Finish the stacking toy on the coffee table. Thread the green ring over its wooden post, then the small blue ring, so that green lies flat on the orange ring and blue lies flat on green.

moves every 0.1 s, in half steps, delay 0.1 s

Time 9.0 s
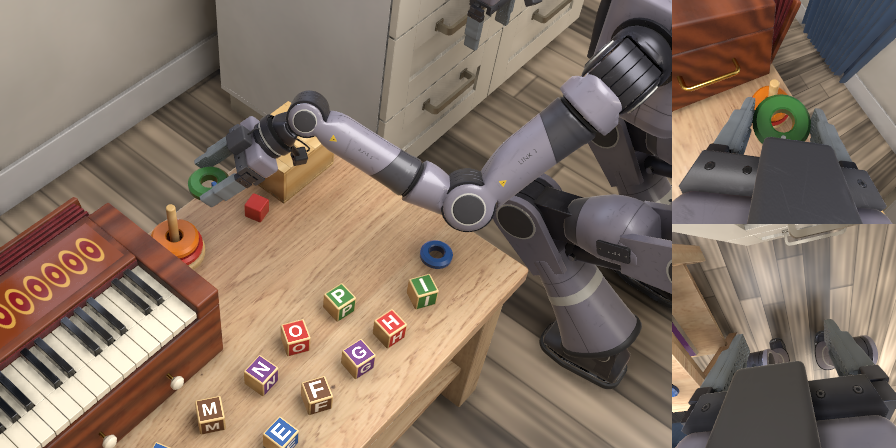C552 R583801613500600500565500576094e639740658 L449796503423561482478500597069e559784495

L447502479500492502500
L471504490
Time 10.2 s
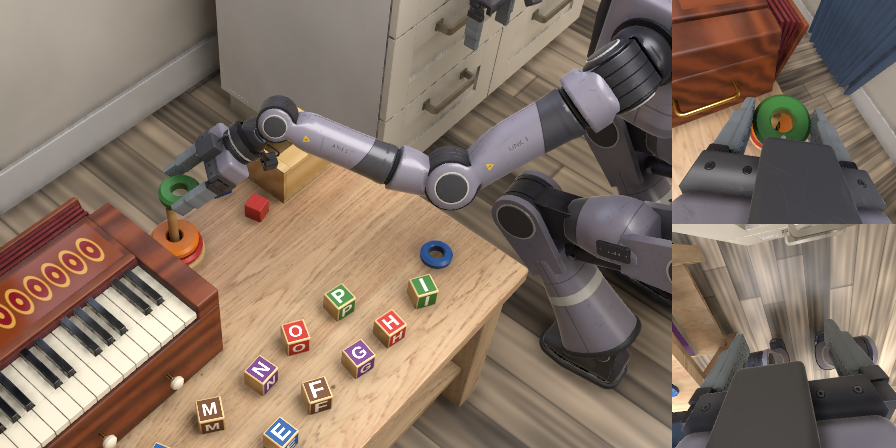C552 R583801613500600500565500576094e639740658 L442796500423560480474500597069e554779499

L475508482
L477518483
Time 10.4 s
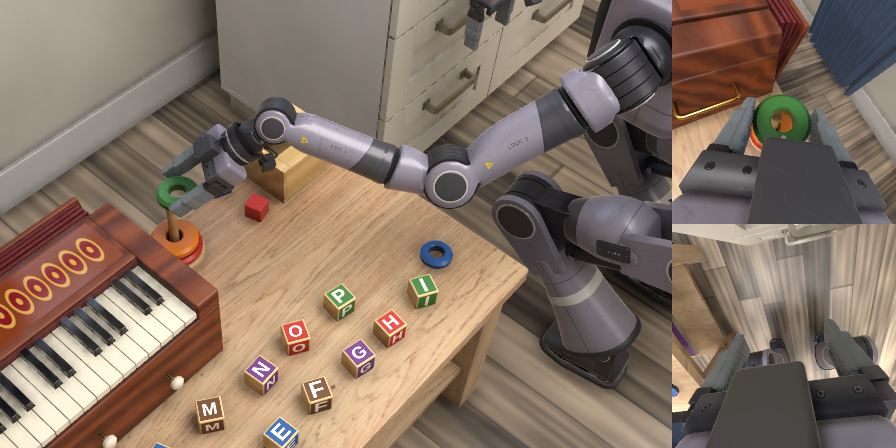C552 R583801613500600500565500576094e639740658 L440797498423560480474500597069e552777500

L488526491
L497538497
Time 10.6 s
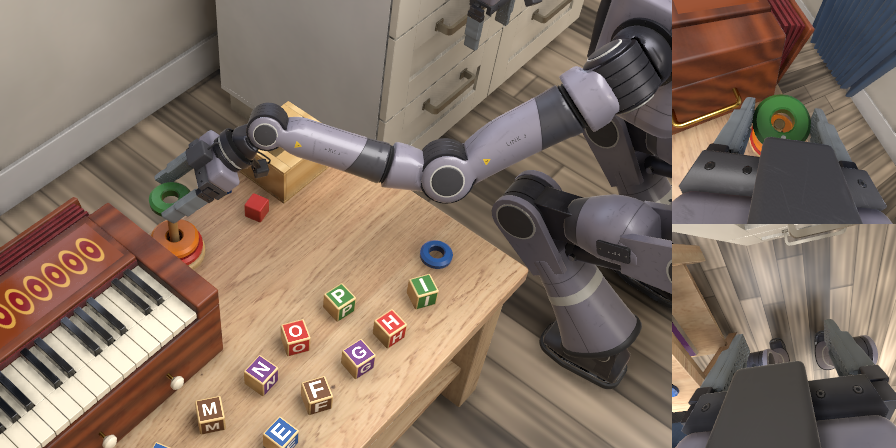C552 R583801613500600500565500576094e639740658 L438800497423560480474500597069e552776500

L500546500
L500558500
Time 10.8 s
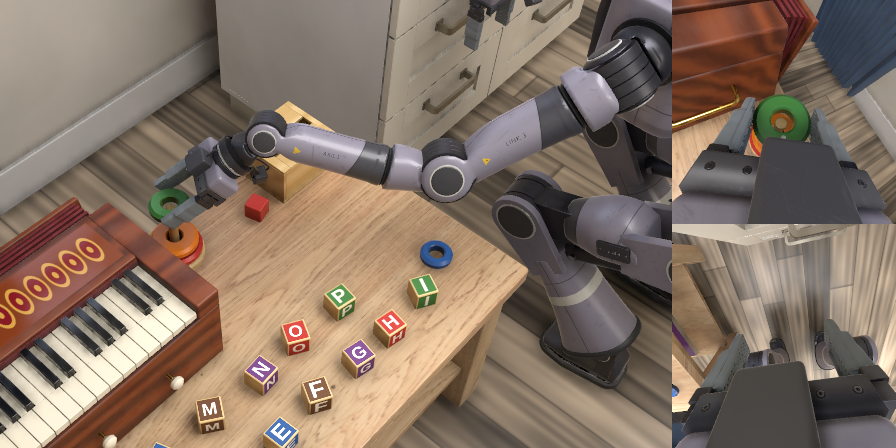C552 R583801613500600500565500576094e639740658 L438804497423560480474500597069e552777501

L500562500
L500556502
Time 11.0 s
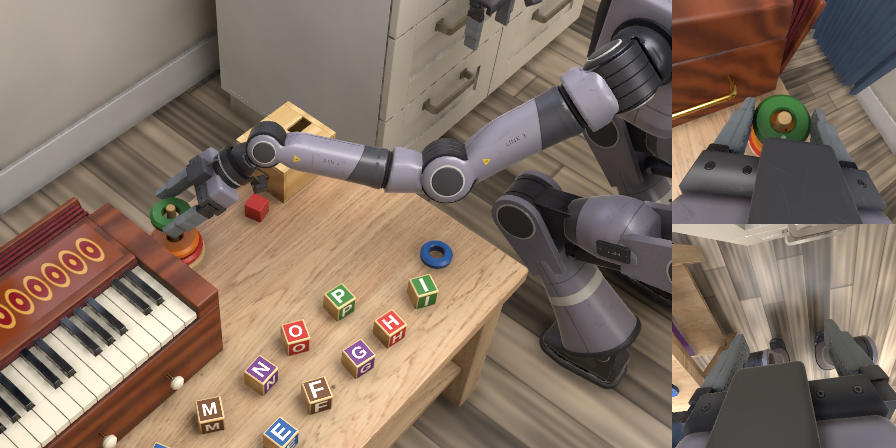C552 R583801613500600500565500576094e639740658 L438811497423560480474500597069e552778502

L502544500
L500530500
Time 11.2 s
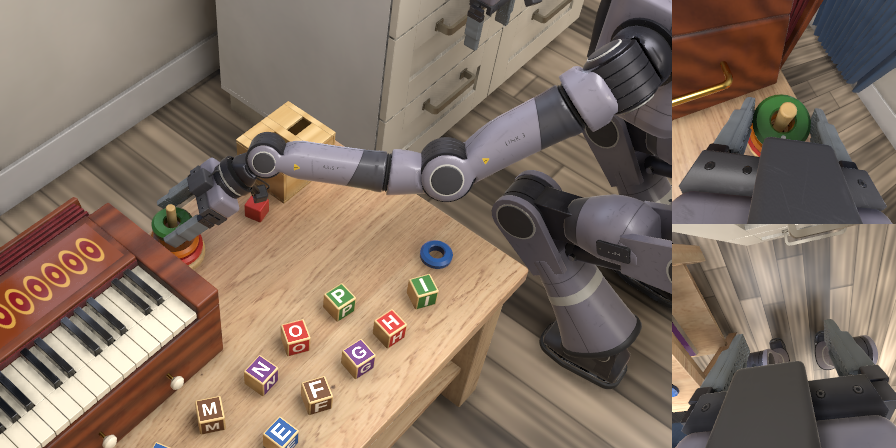C552 R583801613500600500565500576094e639740658 L438816497423560480474500597069e552779503

L500522500500500500517
hold
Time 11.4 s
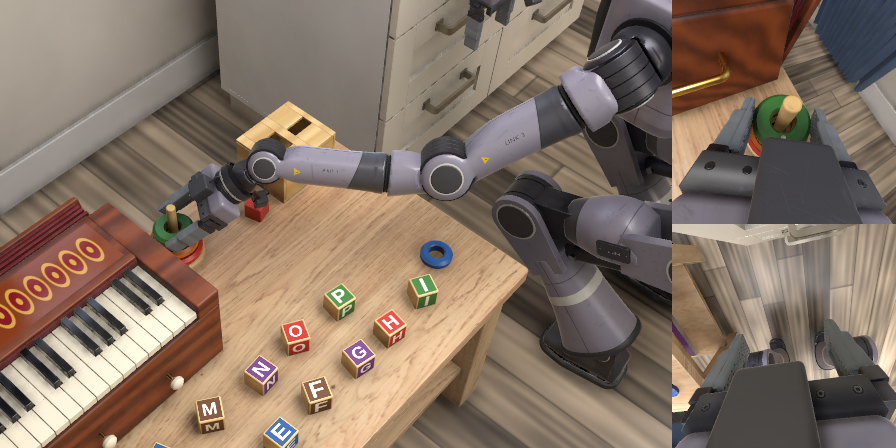C552 R583801613500600500565500576094e639740658 L438818497423560480474500597069e552778503

hold
hold
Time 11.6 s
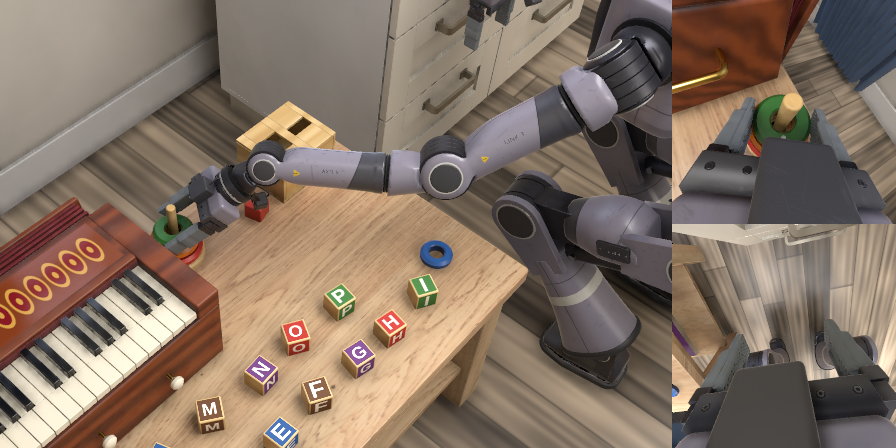C552 R583801613500600500565500576094e639740658 L438818497423560480474500597085e552778504

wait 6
L500500498
hold
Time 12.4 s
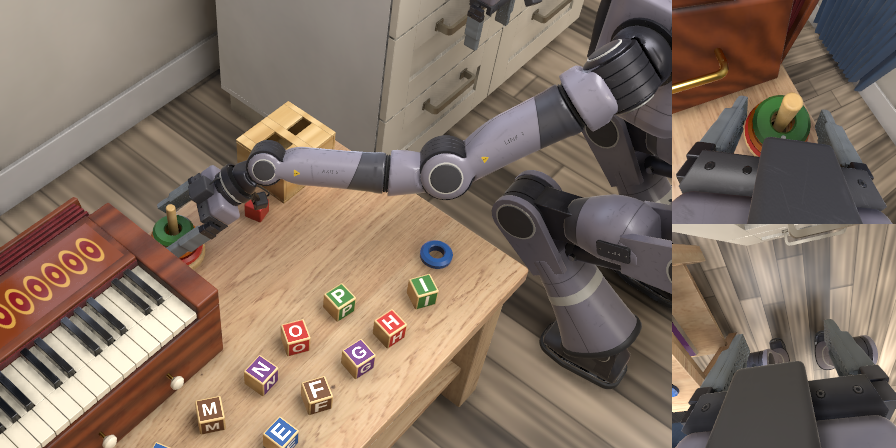C552 R583801613500600500565500576094e639740658 L438818497423560480474500597086e552779503

hold
hold
L518484502
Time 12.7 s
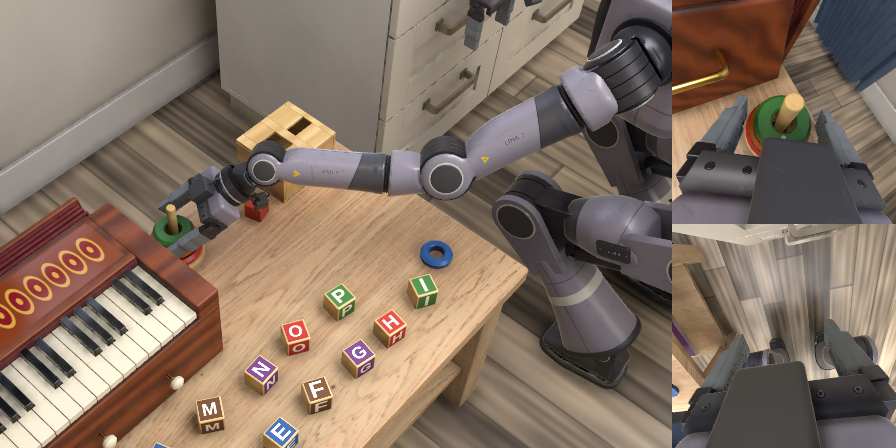C552 R583801613500600500565500576094e639740658 L438818497423560480474500597086e552779503

L538468504
L564460505
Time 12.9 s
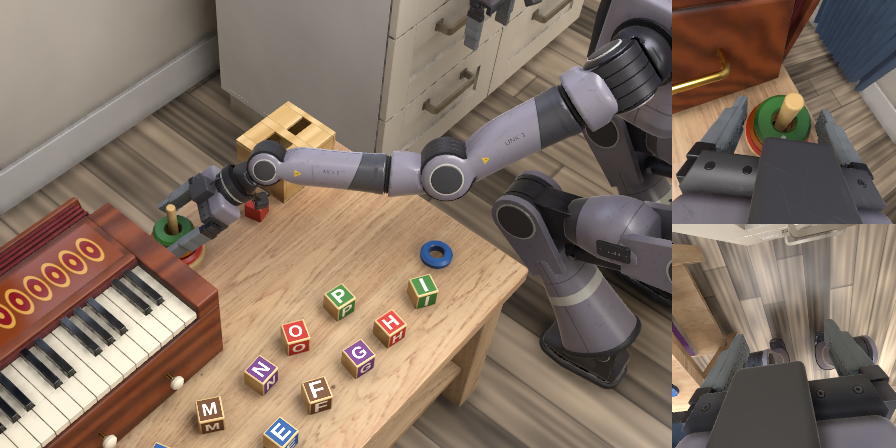C552 R583801613500600500565500576094e639740658 L441816497423560480474500597086e556783500

L580464507500498498500
L597470506500492498500
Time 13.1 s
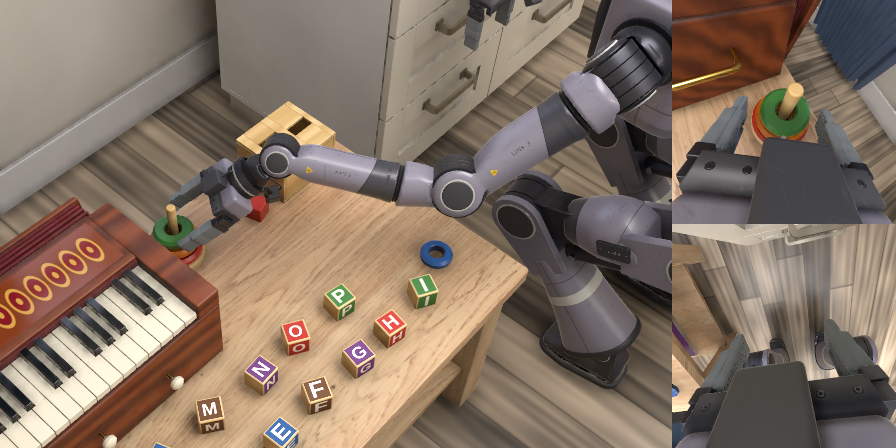C552 R583801613500600500565500576094e639740658 L448812498423560480474500597086e562788495

L604476502500484500488
L609484498500480500500
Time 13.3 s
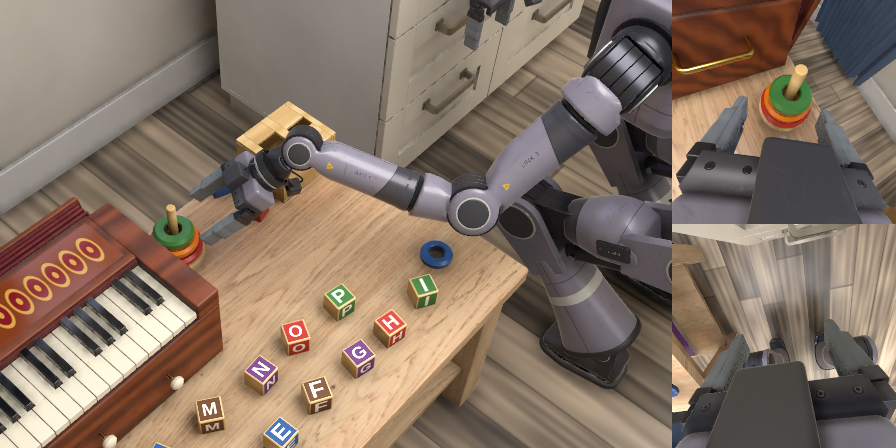C552 R583801613500600500565500576094e639740658 L458809499424561477471500596086e569793491

L609490497498478498500
L611494497498476498500e564532489
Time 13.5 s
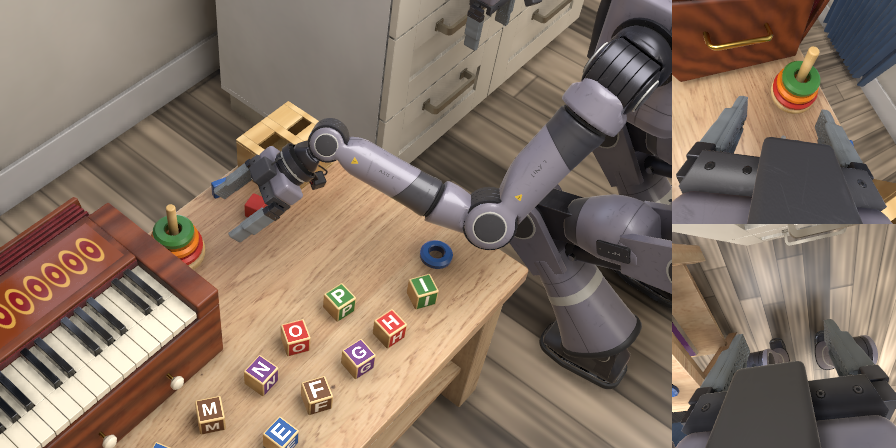C552 R583801613500600500565500576094e639740658 L469807499425560472465499593075e576797490

L611496499500476500500
L611500499500476500500
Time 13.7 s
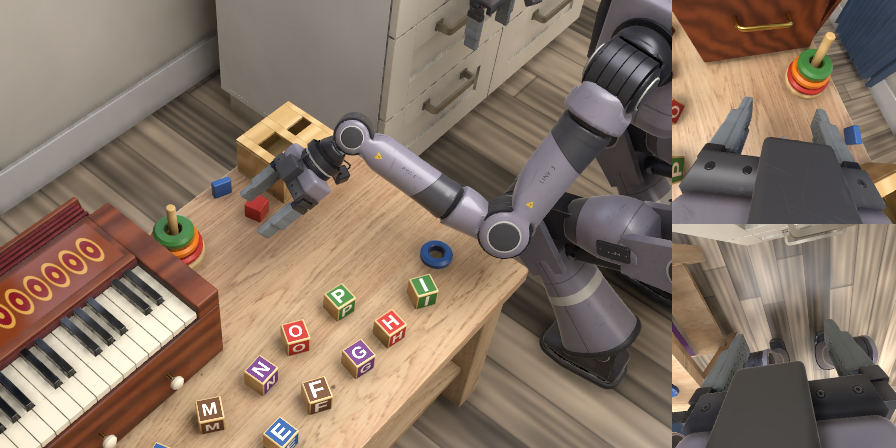C552 R583801613500600500565500576094e639740658 L481807498428561466457500590074e583800489

L613504497500476498500
L613506499500476498500
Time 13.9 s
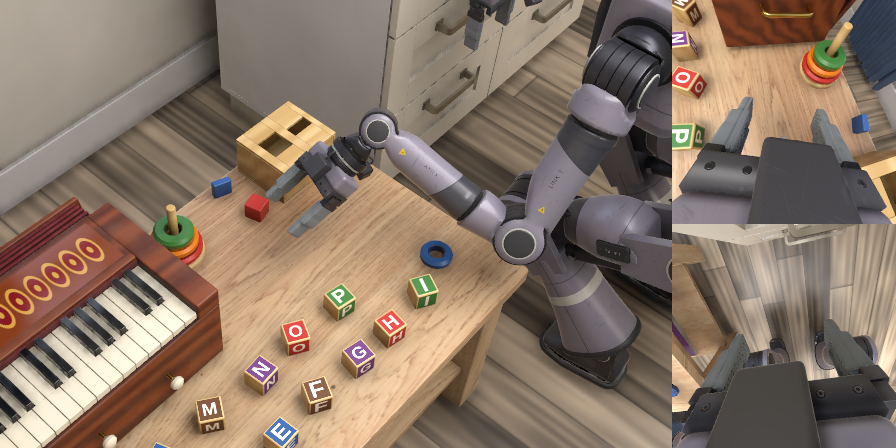C552 R583801613500600500565500576094e639740658 L492807498431561460450500587074e590803489

L613508499498476500500
L611512499498476500500e569518502
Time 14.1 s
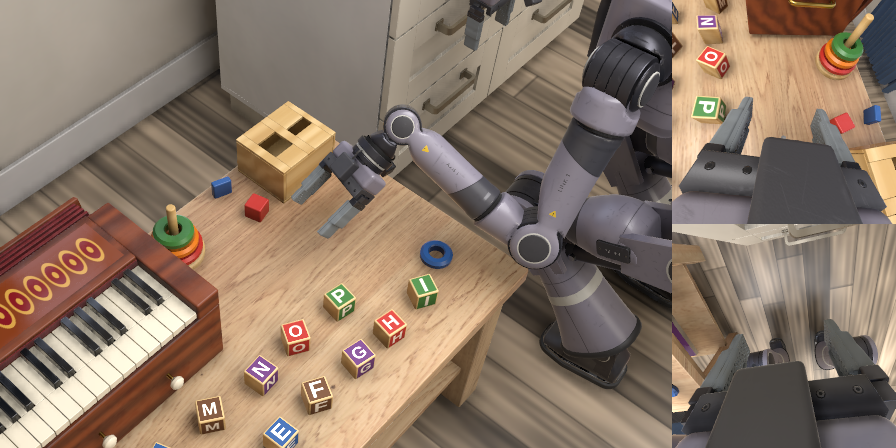C552 R583801613500600500565500576094e639740658 L504807498434561455443499582074e598805490

L613514499500476498500e571512501
L610518501500476498500e574510506
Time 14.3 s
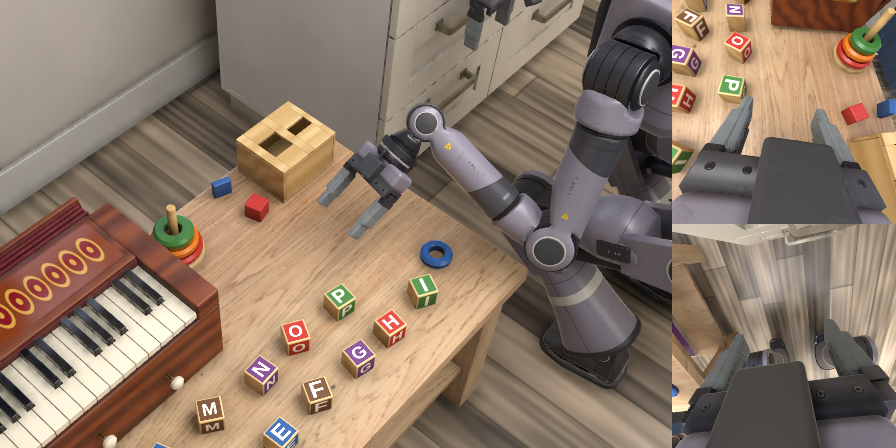C552 R583801613500600500565500576094e639740658 L515809498438561450437500578074e605807490

L610522501500476498500e587510523
L610528501500476500500e603510542
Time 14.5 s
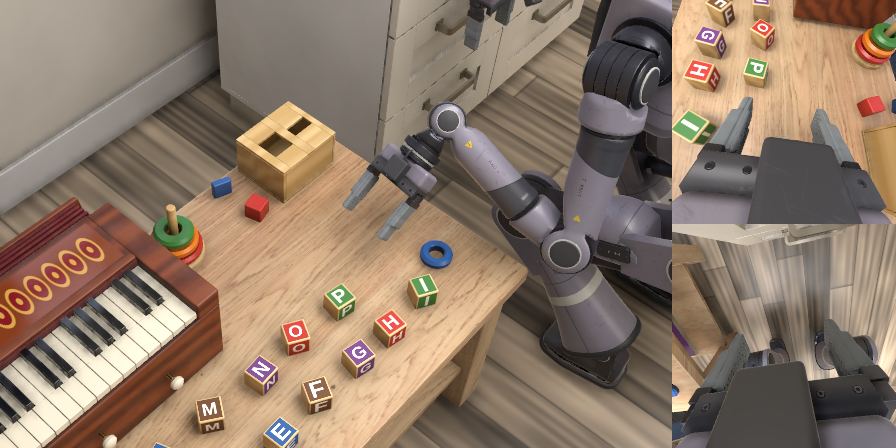C552 R583801613500600500565500576094e639740658 L526810498443561445431500572074e614808491

L608530500500476500500e595498522
L594538501498478500500e571488493
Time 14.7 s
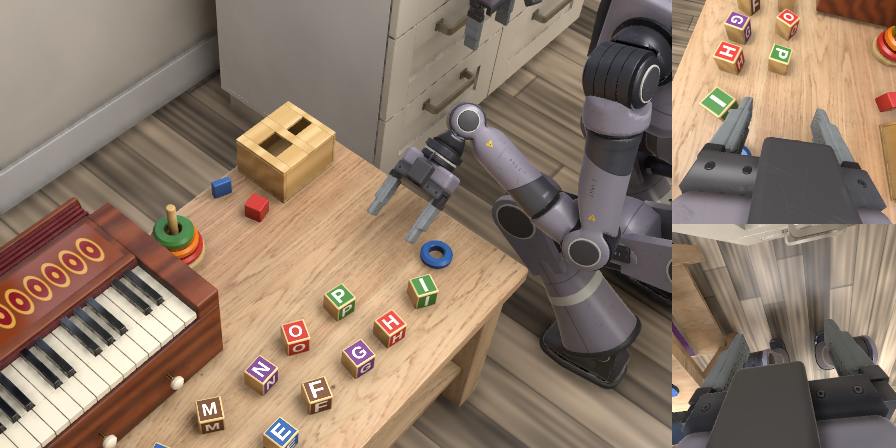C552 R583801613500600500565500576094e639740658 L538813499447561441425499566074e625808494

L576542500498482498500e551484480
L553544501500486498500e530488482
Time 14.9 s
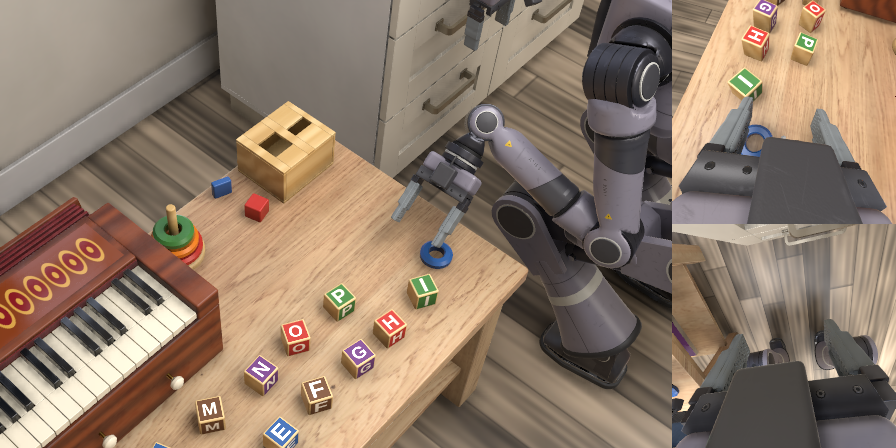C552 R583801613500600500565500576094e639740658 L547817499452561437421500561074e630806492

L533540501500488500500e517492489
L515526499
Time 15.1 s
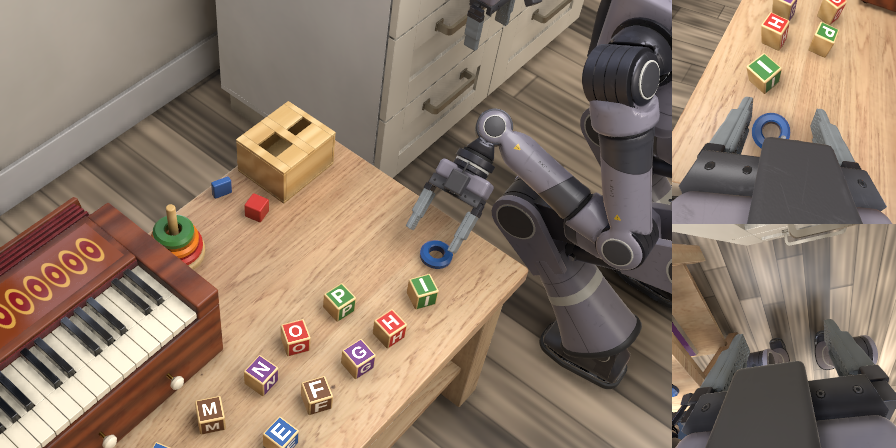C552 R583801613500600500565500576094e639740658 L551821499454561436418500558074e632805491

hold
L500502500500500498500
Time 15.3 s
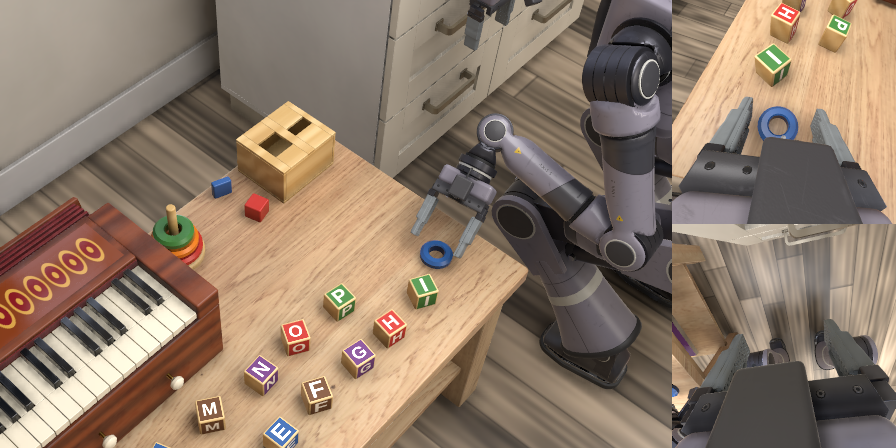C552 R583801613500600500565500576094e639740658 L553824499456561434417500555074e633805491

hold
L498502500
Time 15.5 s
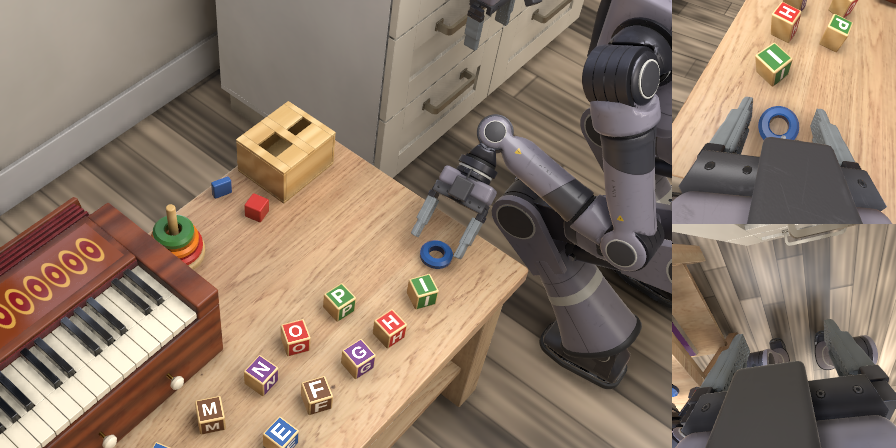C552 R583801613500600500565500576094e639740658 L553824499456561434417500555074e632805491

L498516498
L499532496
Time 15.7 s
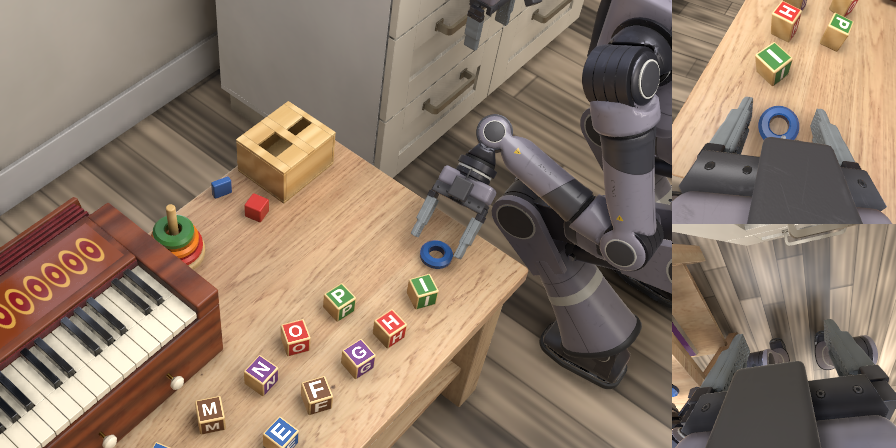C552 R583801613500600500565500576094e639740658 L553824499456561434417500555074e632805491

L501536496
L500528498
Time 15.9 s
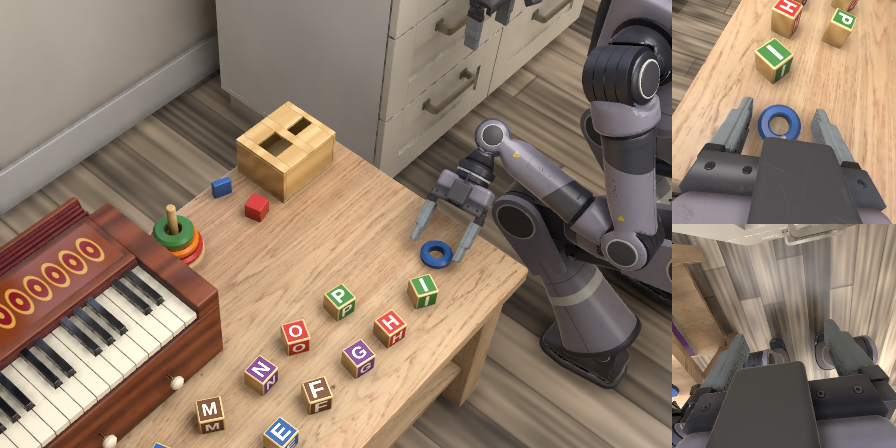C552 R583801613500600500565500576094e639740658 L553828498456561434417500555074e634805491

L500516500
hold
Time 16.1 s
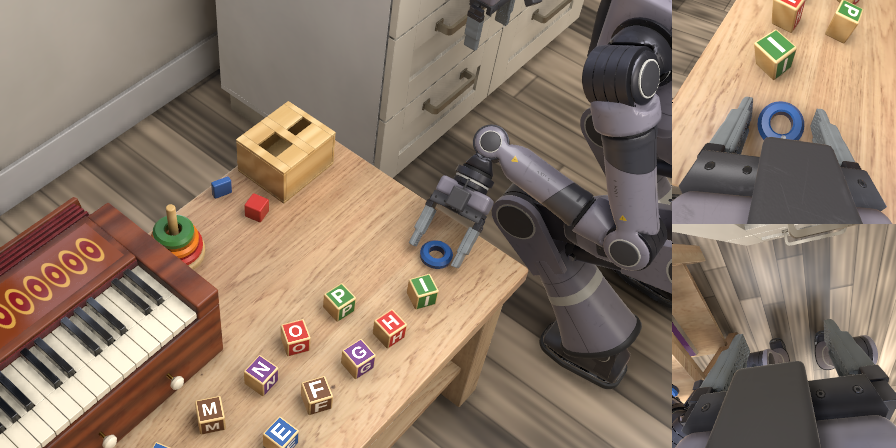C552 R583801613500600500565500576094e639740658 L553831498456561434417500555074e634804491

hold
L500500500500500500460
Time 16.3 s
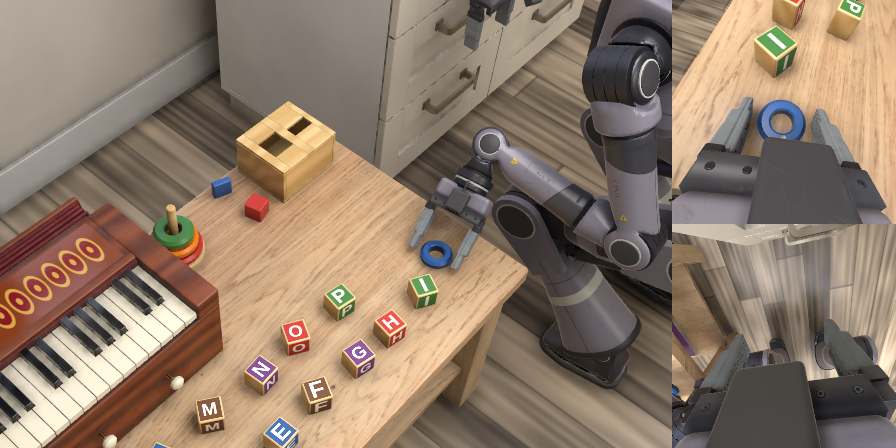C552 R583801613500600500565500576094e639740658 L553831498456561434417500555074e634804491

L500500500500500500460
L500500500500500500460
L500500500500500500460
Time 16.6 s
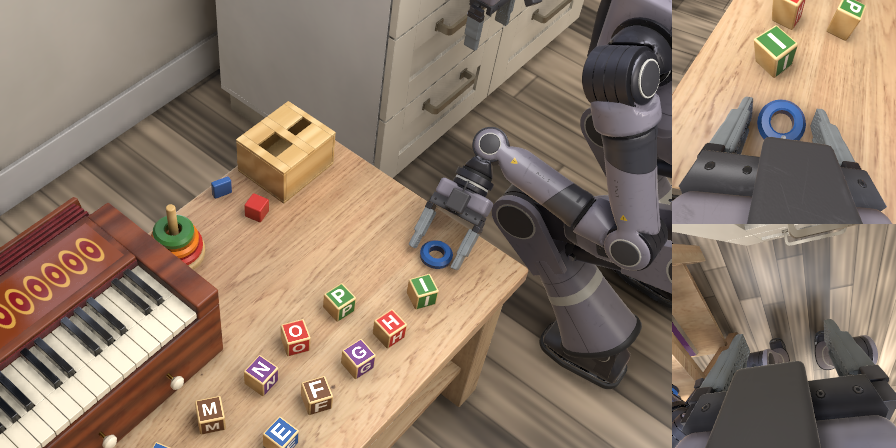C552 R583801613500600500565500576094e639740658 L553831498456561434417500555065e634804491

L500500500500500500490
L500500500500500500490
L500500500500500500490
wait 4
L496476501500504500500
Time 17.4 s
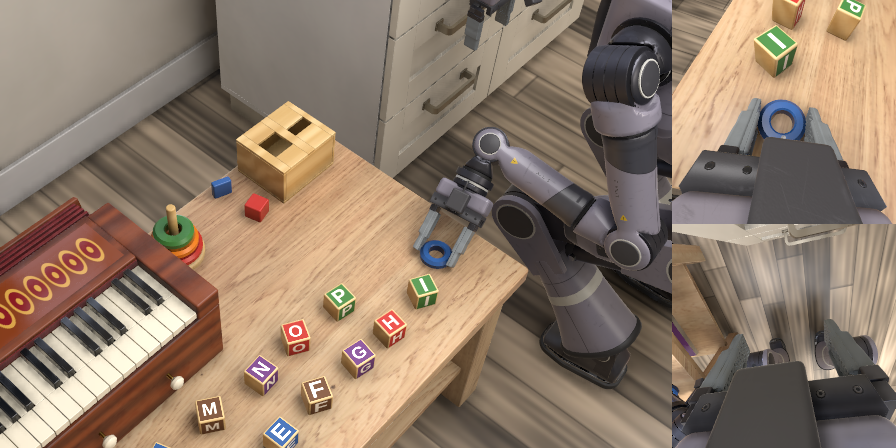C552 R583801613500600500565500576094e639740658 L553831498456561434417500555055e634804491

L488448499500508500500
L471426500500512500500e479506502
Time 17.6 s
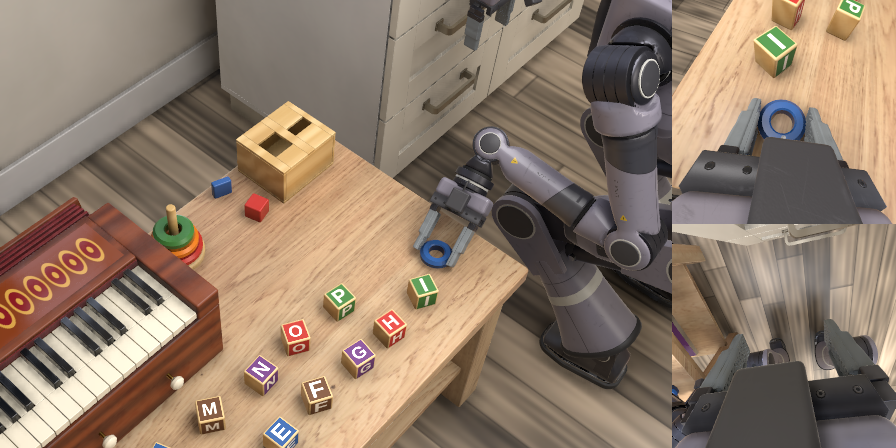C552 R583801613500600500565500576094e639740658 L553830498456561434417500556055e634804491

L453418500500516500500e465516519
L431420500500518500500e446522532
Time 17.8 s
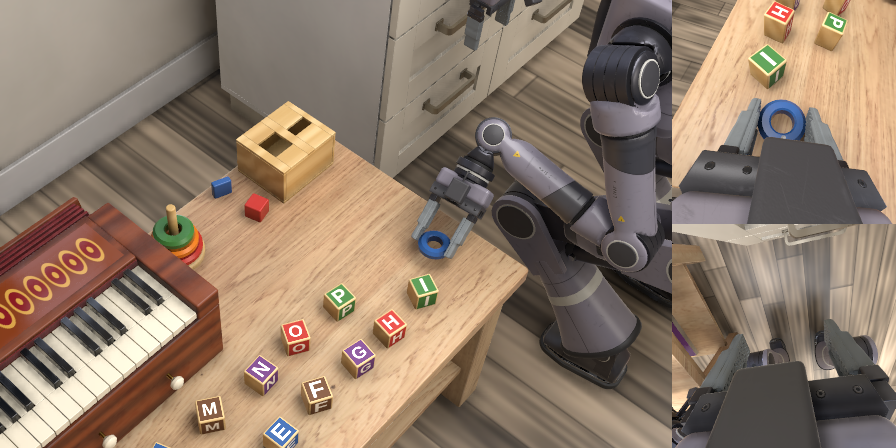C552 R583801613500600500565500576094e639740658 L549820498452561437421500561055e630806492

L414430500500518502500e432526543
L404440500500518502500e421522547
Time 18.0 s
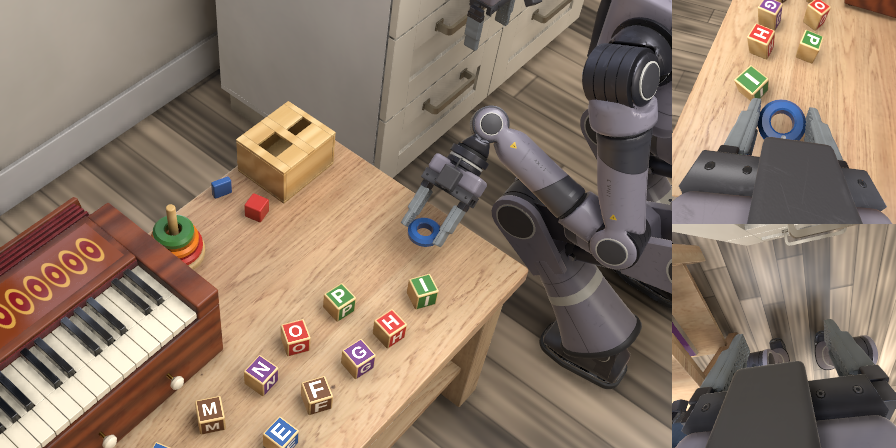C552 R583801613500600500565500576094e639740658 L541812498448562440425500566055e623808496

L398452499500520502500e409512532
L394460498500520500500e404502510
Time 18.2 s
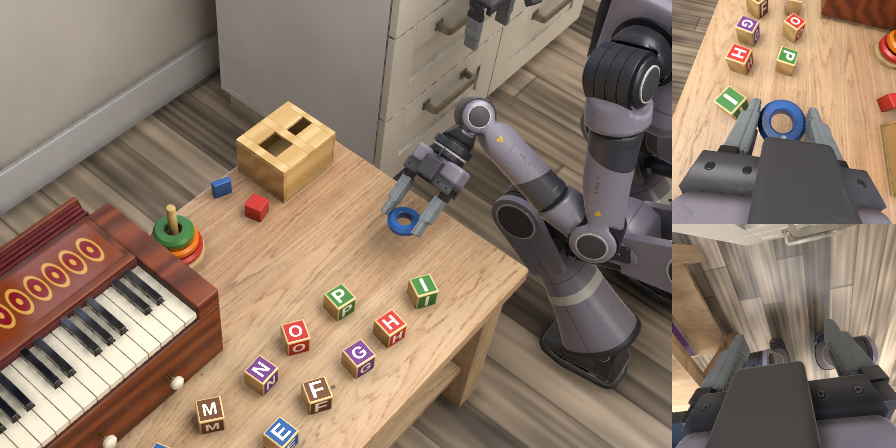C552 R583801613500600500565500576094e639740658 L531806498444561444429500570055e613810500

L392466500500520500500e404492500
L389472501500518502500e409484497
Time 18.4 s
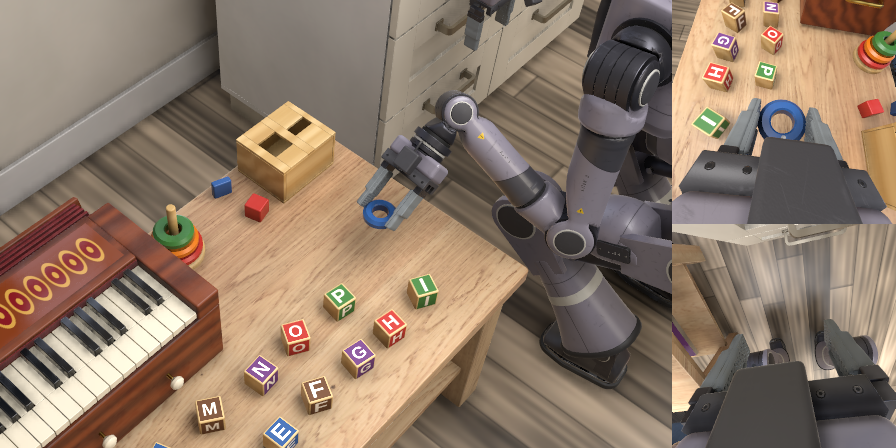C552 R583801613500600500565500576094e639740658 L520802498441561448434501575055e603809500

L387478501500518502500
L387484501500520500500
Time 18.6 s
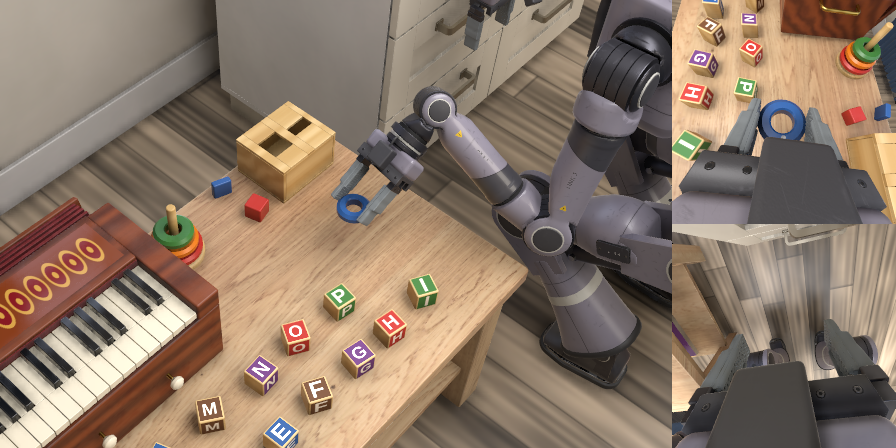C552 R583801613500600500565500576094e639740658 L511800498438561450438500578055e598809500

L387486501502520500500
L387490501502520502500
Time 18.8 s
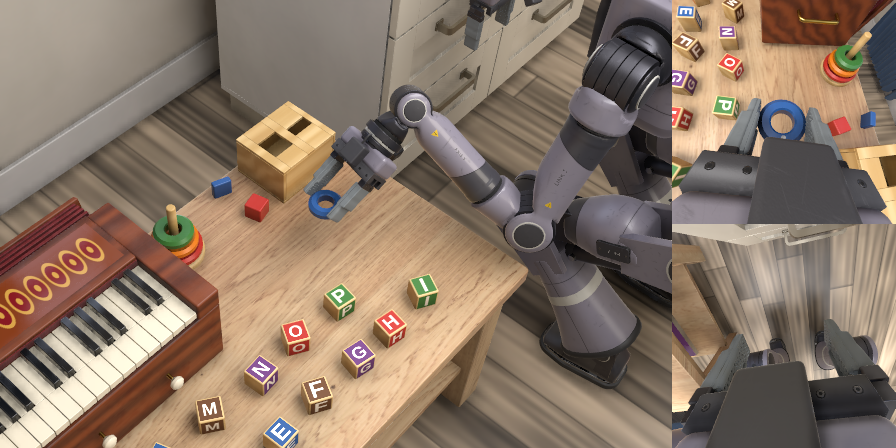C552 R583801613500600500565500576094e639740658 L499798498435561455443501582055e589806500

L387492501500518502500
L387496501500518502500
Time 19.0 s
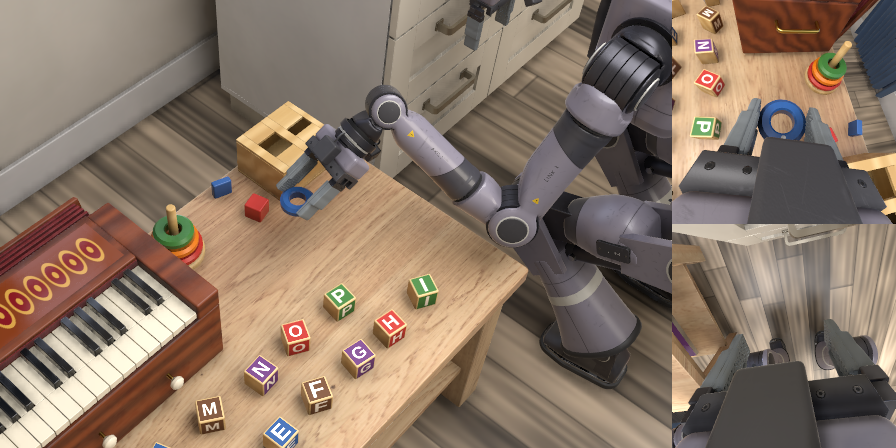C552 R583801613500600500565500576094e639740658 L485796497431561460450500587055e578801500

L387498503500520500500
L387500503502520500500
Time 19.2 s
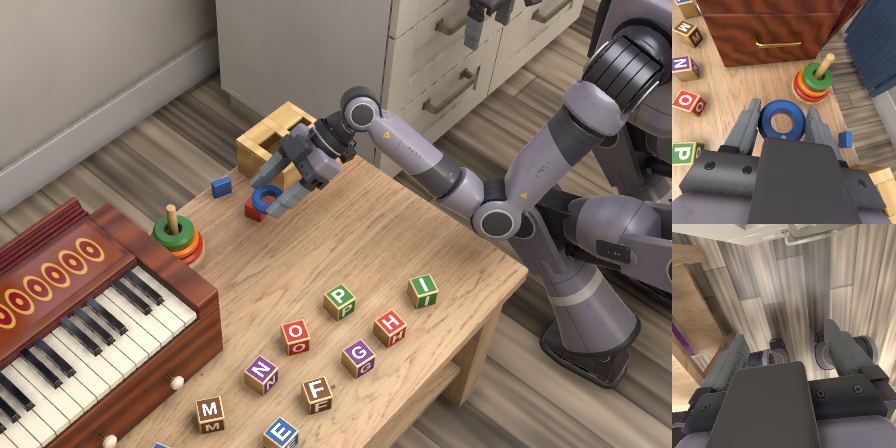C552 R583801613500600500565500576094e639740658 L473796497429561464455500589055e571797501

L387500503502520502500
L395502502500518502500
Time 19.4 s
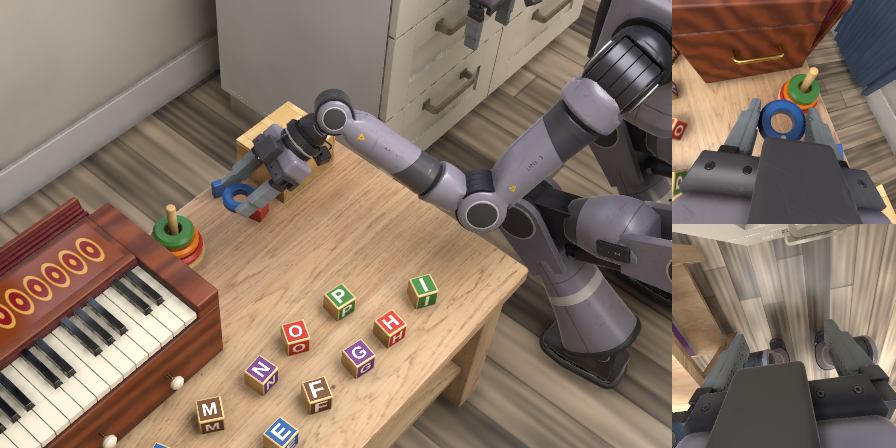C552 R583801613500600500565500576094e639740658 L461796497427561470462500592055e564791501

L407504503500516502500
L426504503500512500500
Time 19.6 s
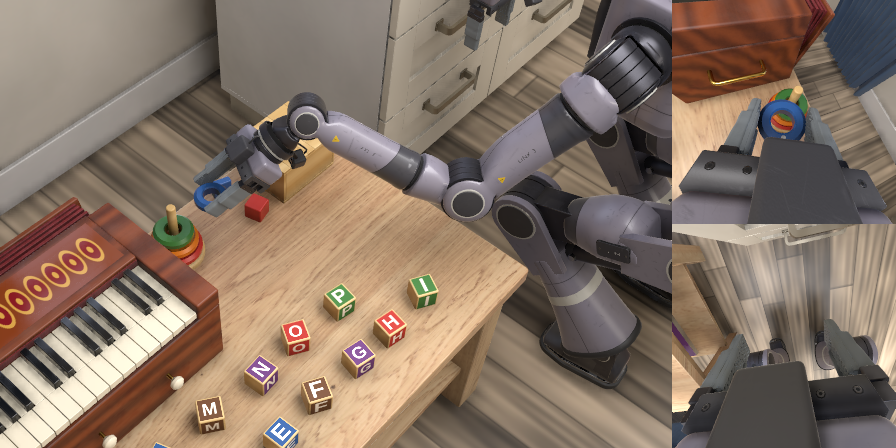C552 R583801613500600500565500576094e639740658 L450796497425561474467500594055e558785503

L445504501500510500500
L469504502
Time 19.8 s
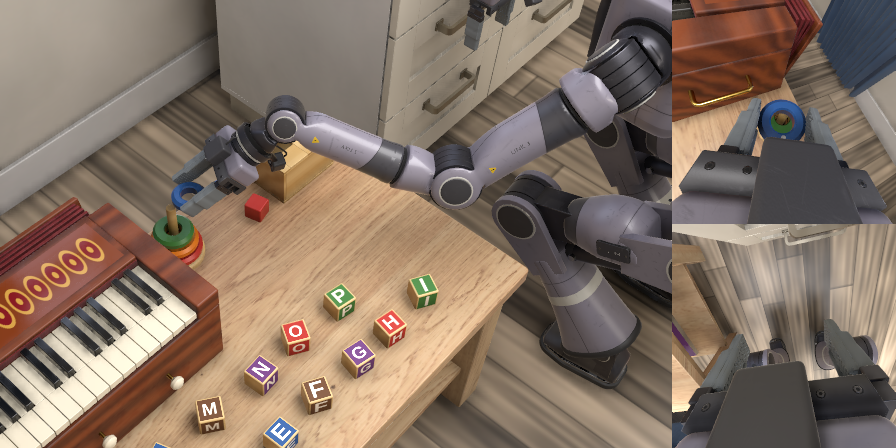C552 R583801613500600500565500576094e639740658 L443796497424561477471500596055e553780504

hold
hold
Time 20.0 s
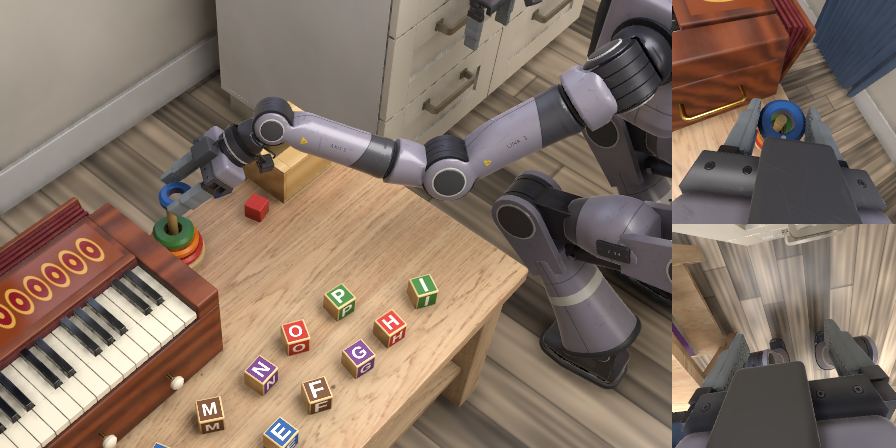C552 R583801613500600500565500576094e639740658 L441796497424561478473500596055e553779504

hold
hold
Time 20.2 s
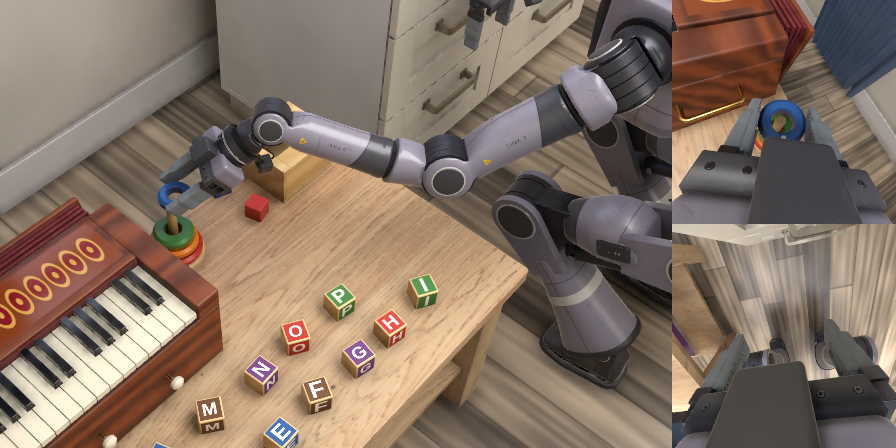C552 R583801613500600500565500576094e639740658 L441796497424561478473500596055e553779504

hold
L502504500
hold
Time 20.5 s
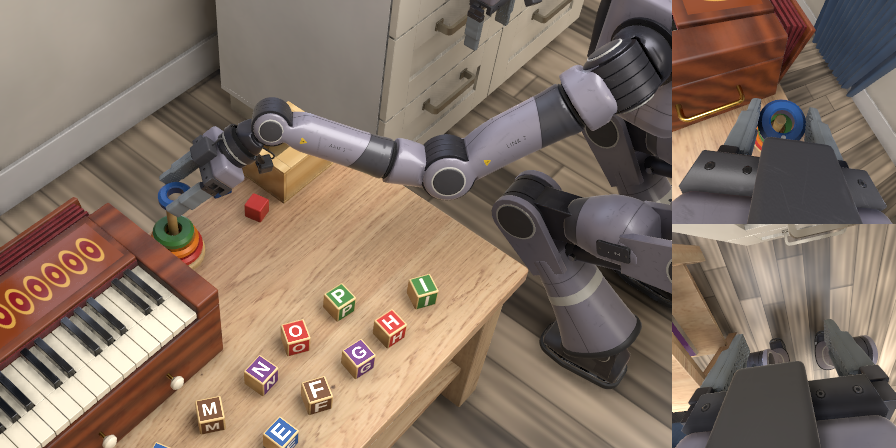C552 R583801613500600500565500576094e639740658 L441796497424561478473500596055e553779504

hold
hold
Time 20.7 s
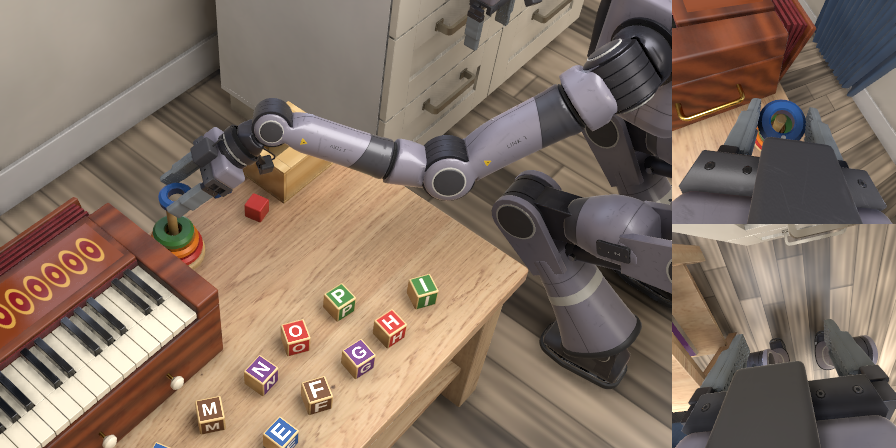C552 R583801613500600500565500576094e639740658 L441797497424561478473500596055e553779504

L488506498
L478512495
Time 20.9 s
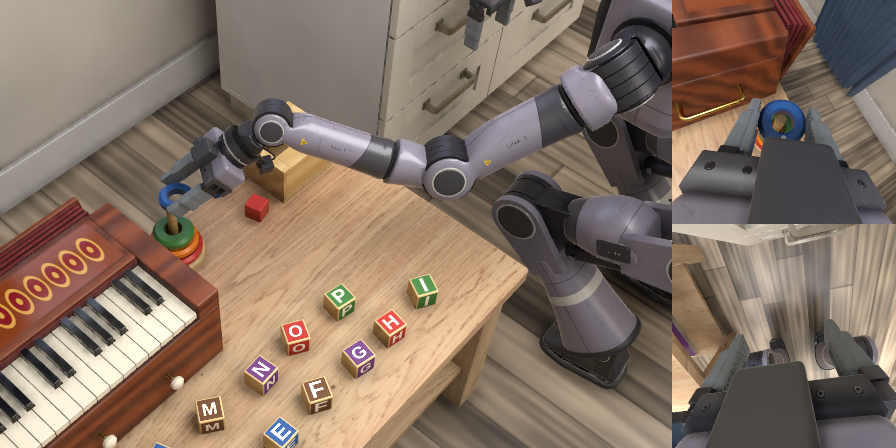C552 R583801613500600500565500576094e639740658 L441797497424561478473500596055e552779504

L482522496
L494530499
